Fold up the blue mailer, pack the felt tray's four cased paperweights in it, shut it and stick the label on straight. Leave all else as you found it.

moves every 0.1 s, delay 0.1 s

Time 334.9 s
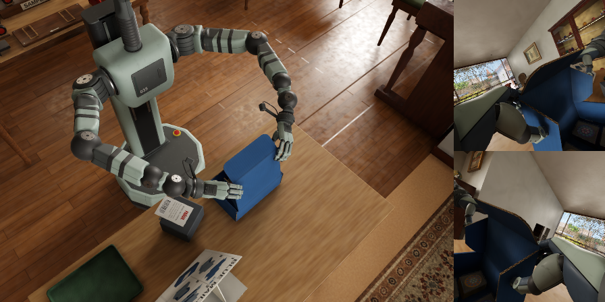C558 R510765386558574533580453463044t514511604i517569605m504568605r490568602e396730404 L546765419461575446472547584045t514489605i517431605m503432605r490431602e534739533

R493504508493501495500 L492506507495499494500t500499499i500502500
R493505508493501495500t500501501 L493506507495499493500
R494506508493501495500i500498500 L493506507495499493500i501503500
R494507507493501496500 L493507506495499493500
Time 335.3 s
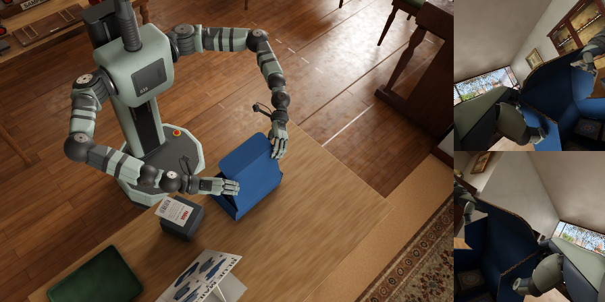C558 R507767388564573524576444468045t513511604i517569605m504568605r490568602e391731403 L543767421470573439476556579044t513489604i517431605m503432605r490431602e535741539

R494508507493501496500 L493507506495499493500
R495507506494501496500 L494506505495499495500t500499501
Li500503500
R499501501499500499500i500498499 L498501501500500499500t500499501
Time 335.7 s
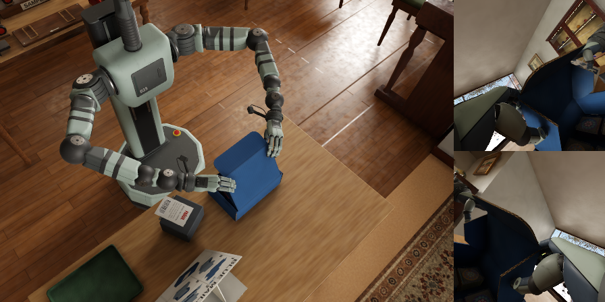C558 R505770391569571515572436473045t513511605i517568605m504568605r490568602e387733402 L541769424478571433481564574045t513489604i518432605m503432605r490431602e535744544

Li499503500
L499500500
R499500502499500500500 L498501501499500499500
R497503504496501498500t500501499 L496504503497499496500
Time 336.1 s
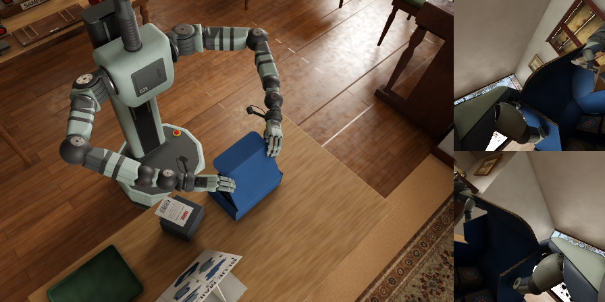C558 R505771391569570515571435473044t513511605i517568605m504568605r490568602e387733402 L541770424478571433481564574044t513489605i518432605m503432605r490431602e535744544

R496506506493502496500 L495507505495498494500
R495508506492502495500i501498500 L495508505495498493500
R495508506492502495500i501498501 L495508505495498493500
R496508505493502496500 L495508504495498493500
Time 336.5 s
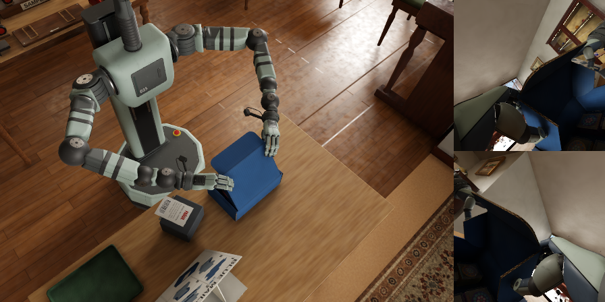C558 R504773392573568507568430478045t512510604i518568605m504568605r490568602e386735401 L540772425485568429485570570044t512489605i517432605m503432605r490431602e535746546

R496509505493502496500 L495509504495498493500
R496509505493502496500 L496509504495498493500
R497509505492503496500t501502501i499498500 L495509504495497493500t501498499
R497509505492503495500 L496509503495497493500
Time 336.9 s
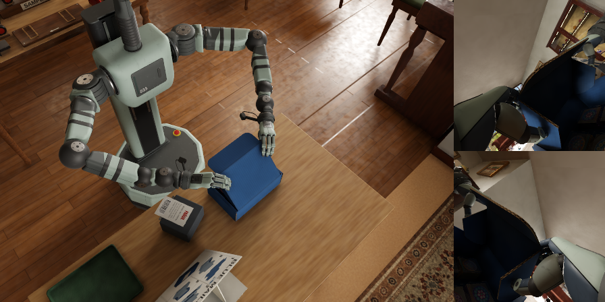C558 R502776394577564497563424484045t512511604i518568606m504568605r490568602e385739401 L538776427494564423491576564044t512489605i517433605m503432605r490432602e535750548

R497508504494502496500 L496509502496498494500
L497505501i500502501
R500501501t502502500 L499501500499500499500
Ri500498500 L499499500i500502500
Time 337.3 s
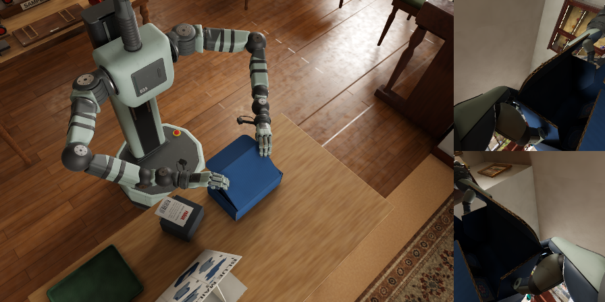C558 R501779395580560490559420488044t512511605i518568606m504568605r490568602e386742401 L537779428502560420495580560044t512489604i517433606m503432605r490432602e535753549

hold
hold
Rt501501500 Lt501499501
R498499500 L501499502t501502501i501498500m500497500r500497500
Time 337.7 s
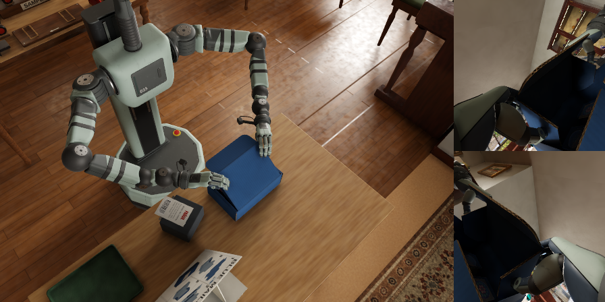C558 R501779395580560490558420488044t513511605i518567606m504568605r490568602e386742401 L537779428502560420495580560044t512489604i517433606m503432605r490432602e535753548

R496500498 L502499503t501503501i501497500
R496500497i500498499 L503499504t501503500
R496500497 L503497505500499500500
R497499498 L504489508501498500500t502502500i499499500
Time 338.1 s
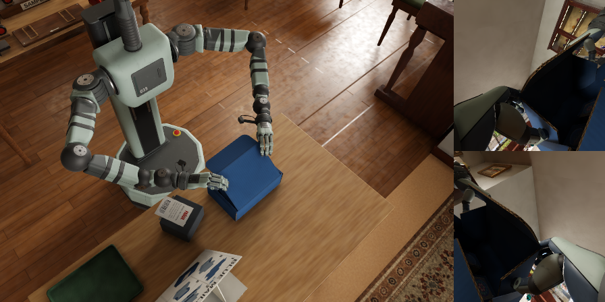C558 R500779394580560490559420488044t513511605i518568605m504568605r490568602e385742401 L539779429502560420495580560049t512492605i518430606m503430605r490429602e535752549

R498499499 L505480511502497500500
L501474513502496500500t499500500
L495473514502495500500t499499500
L489472513503495500500
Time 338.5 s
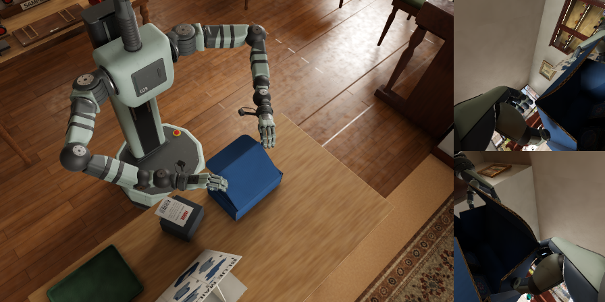C558 R500779394580560490559420488044t513511605i518568605m504568605r490568602e384742401 L540770434506562422492579561051t513493605i517429606m503429605r490429602e534748555

L485472511503496500500
Ri500497500 L483477508503496499500
Rt501500499 L482483504503495499500
L481489497502495500500
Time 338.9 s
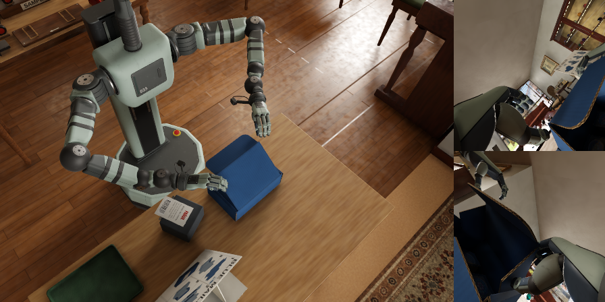C558 R500779394580560490558420488044t513511605i518568605m504568605r490568602e385742401 L534760438511565425488576564051t513493605i517429606m503429605r490429602e533743561

L478494491500496500500e503500484
Ri500498501 L474498486499496499500
L470499484499496499500
L468498482499496499500
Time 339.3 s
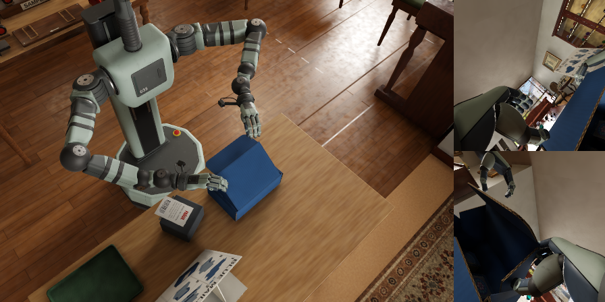C558 R500779393580560490558420488045t513511604i518568606m504568605r490568602e385742401 L524758433517565426484576563051t513493605i517429606m503429605r490429602e534742555

Rt501501501i500497500 L467498481499496499500
L469499481499496499500e500501461
Re500504500 L472501483
Ri500497499 L474503485500498500500
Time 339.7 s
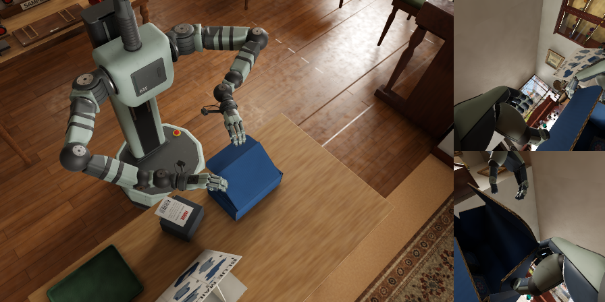C558 R500779393580559490558420488044t513511604i518567606m504568605r490568602e385742401 L511758425522564426481577561051t513493605i517429606m503429605r490429602e535741540

L476505485
L479503486500499499500
L482505488
Ri500498500 L485505490500499500500
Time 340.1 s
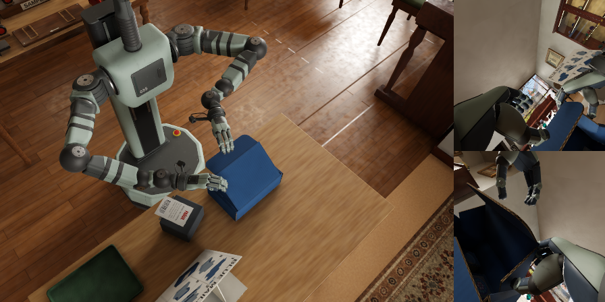C558 R500779393580560490558420488044t513511605i518567605m504568605r490568602e384743401 L501760419524564427481577561051t513493605i517429606m503429605r490429602e533741527

L489504493
Rt500501500 L493502496
Ri500498500
hold
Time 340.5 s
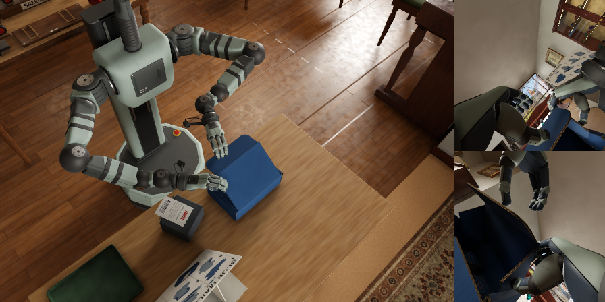C558 R500779393580560490558420488044t513511605i518567605m504568605r490568602e384743401 L497761415524564427480577561051t513493605i517429606m503429605r490429602e531742520

hold
hold
hold
Rt501501500 L501499502
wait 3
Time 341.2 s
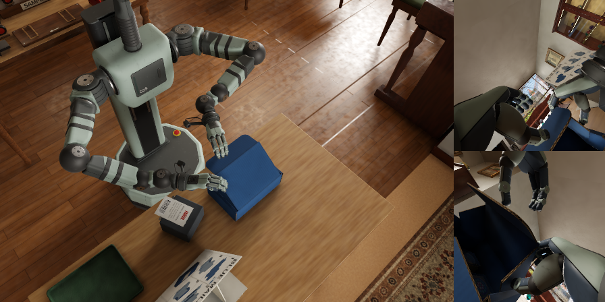C558 R500779393580560490558420488044t512511605i518567605m504568605r490568602e384743401 L498761416524564427480577561051t513493605i517429606m503429605r490429602e531741521

L500502501
L501506500
L502509499
L502511498
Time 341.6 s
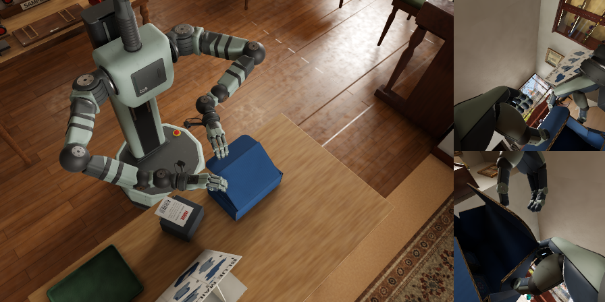C558 R500779393580560490558420488044t512511605i518567605m504568605r490568602e384743401 L498763416524564427480577561050t513492605i517429606m503429605r490429602e531741521

Ri500498500 L503512497
L503511497
L502507498
L501503500
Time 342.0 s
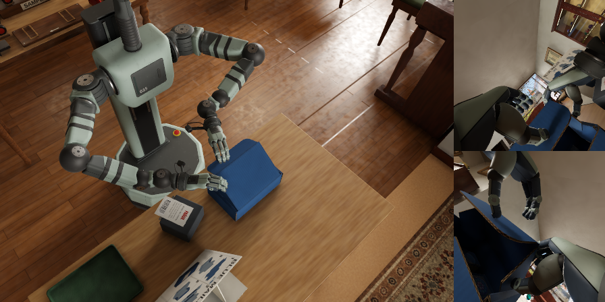C558 R500779393580560490558420488044t512511605i518567605m504568605r490568602e384743401 L499767414524564427480577561050t513492605i517429606m503429605r490429602e531742519

Lt499501500
Ri500499499
R500498500t502500499i500501499m500502500r500502500
R499493494501500504500t502496500i500505500m500505500r500505500 Lt499501499
R498487487503499508500t502494500i500508500m500506500r500506500
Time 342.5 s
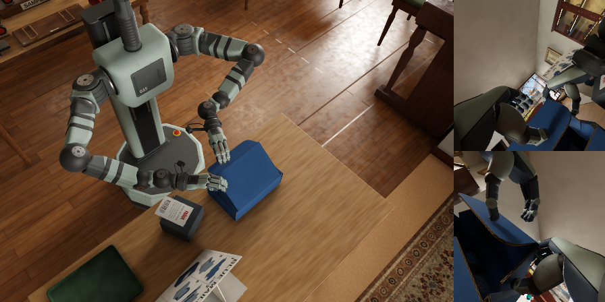C558 R500779393580560490559420488045t512510604i518567605m504568605r490569602e384743401 L499768414524564427480577561050t513492605i517429606m503429605r490429602e530742519

R500487484504499509500t500494500i500506500
R503492484504499510500t499497500
R508497484504499511500 Lt499502500
R511501484504499513500
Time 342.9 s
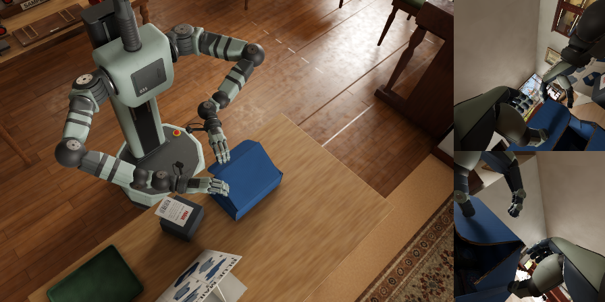C558 R500776387571570494569429485057t514505604i518574605m504574605r490574602e384735401 L499768414524564427480577561050t513492604i517429606m503429605r490429602e530742519

R514504483505499514500t499500500 Lt499502501
R515506484505499514500
R515508486505498513500
R515509487505498514500
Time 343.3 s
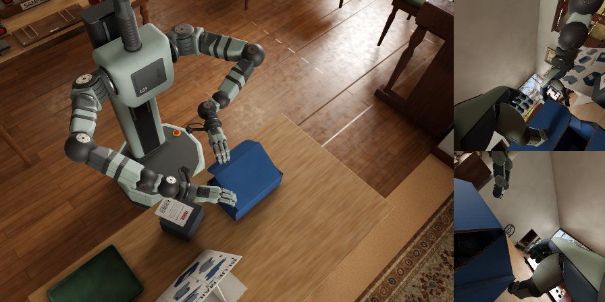C558 R505778379556583501582445482057t513504604i518574605m504574605r490574602e393731403 L499768414524564427480577561050t513492605i517429606m503429605r490429602e530742519

R516513490505499514500
R516517493505499514500
R514522496505499514500
R512524499505499512500 Lt498502500
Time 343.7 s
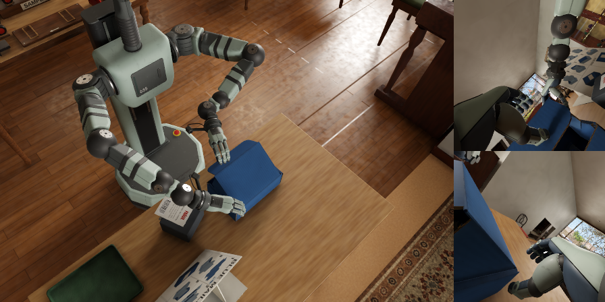C558 R511784375538592510592465480057t513504604i518574605m504574605r490574602e410732408 L499768414524564427480577561050t513492605i517429606m503429605r490429602e530742519

R506521503503500507500
R501517507
R497511508
R495506508 Lt498502499
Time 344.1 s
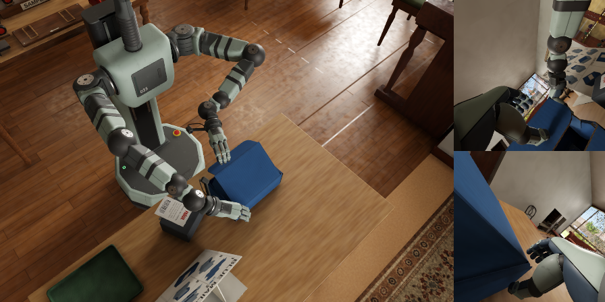C558 R514794376526595515595477480057t513504604i518574605m504574605r490574602e420739412 L499768414524564427480577561051t513493605i517429606m503429605r490429602e530742519

R496501505
hold
Lt499501500
hold
L500500500
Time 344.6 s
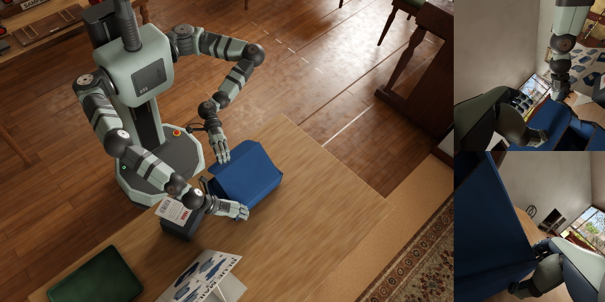C558 R513796378527595515595477480057t513504604i518574605m504574605r490574602e418738411 L499768414524564427480577561051t512493604i517429606m503429605r490429602e530742519

R498500502 L501503499
L503506497t500501500
R498499501 L504507496
L505506495
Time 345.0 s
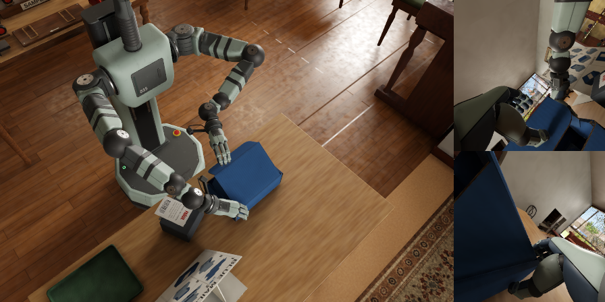C558 R513796378527595515595477480057t513504604i518574605m504574605r490574602e417738411 L500770413524564427480577561051t512493604i517429606m503429605r490429602e530742518

R499499501 L505506495501500500500e500507498
L504505494502500500500t499500500
L504505494503500501500
L504504493504500501500
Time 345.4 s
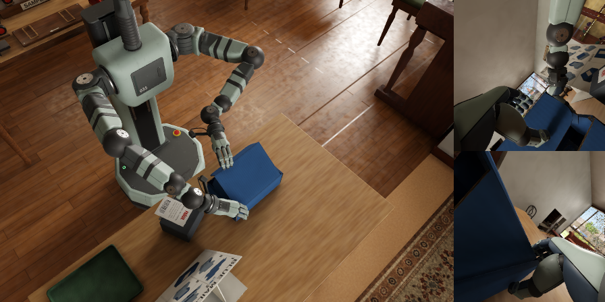C558 R513796378527595515595477480057t513504604i518575605m504574605r490574602e417737411 L502772411524566429479575563051t513493604i517429606m503429605r490429602e530744517

Ri500499501 L505503493505500501500
L505503494505500502500t499499500
Ri500498501 L504501496t499498500
L502500499
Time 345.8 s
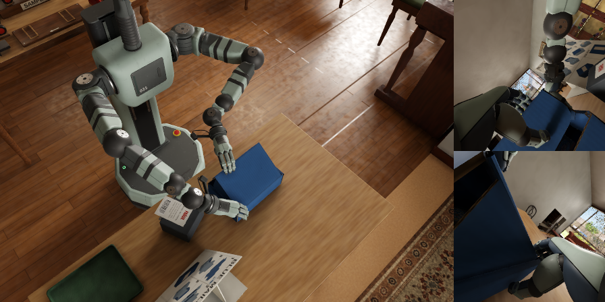C558 R513796378527595515595476479058t513504604i518576605m504574605r490574602e417737411 L504774408522572434477570568052t513494604i517429606m503429605r490429602e530745517

L501499500500500500500t499497501
hold
Ri500498500 L500499500
Ri500497500 Lt498497500
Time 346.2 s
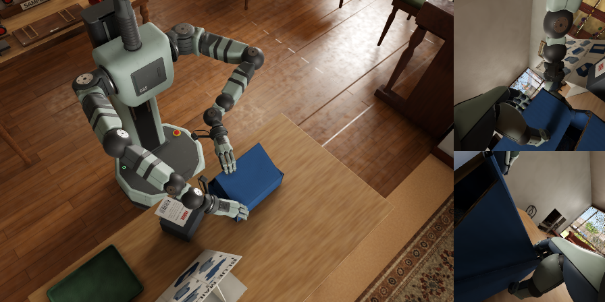C558 R513796378527595515595477479058t513504604i517575606m504574605r490574602e417737411 L504774408522572434477569568051t513494605i517429606m503429605r490429602e530745517

hold
L501500498503500501500
L503502495509500503500t498497499
Ri501497499 L503504496509500503500
L501506499503500501500
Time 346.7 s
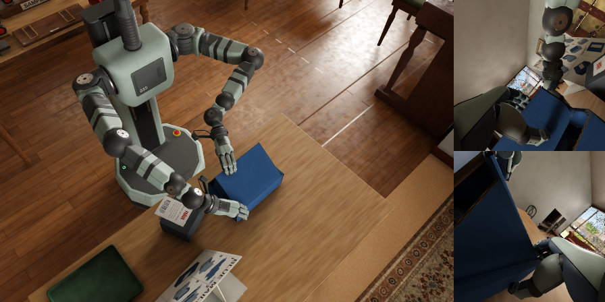C558 R513796378527595515595477479057t513504604i517575606m504574605r490574602e417737411 L505775407520577439476564573051t513493605i517429606m503429605r490429602e529745516

L499508502498500499500e501508501
L499509503496500498500
L499509503496500498500t498498500
Ri500497501 L499507502i501501499
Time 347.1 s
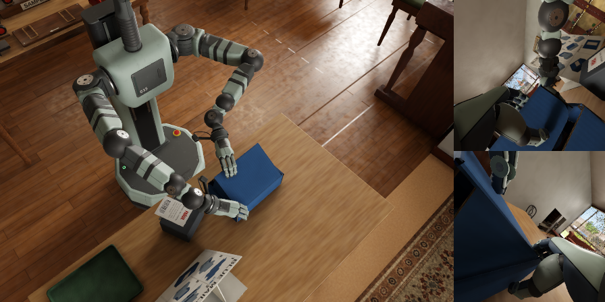C558 R513796378527595515595477479057t513504604i518575605m504574605r490574602e417738411 L505778408520577439476564573050t513492604i517428606m503429605r490429602e529747516

L499506502498500499500
L500503501
hold
hold
